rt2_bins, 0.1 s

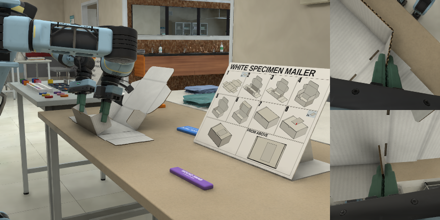R 425 -99 59, -30 -15 -94, 20 -98 9, 2. L 435 147 58, -24 -30 -92, -46 87 -17, 2. Base. Camera -138 -1355 331, 54 82 -17, 83 -55 0

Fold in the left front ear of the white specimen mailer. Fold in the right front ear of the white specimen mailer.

0 128 126 128 132 127 116 255 128 127 128 129 128 125 255 128 128 128
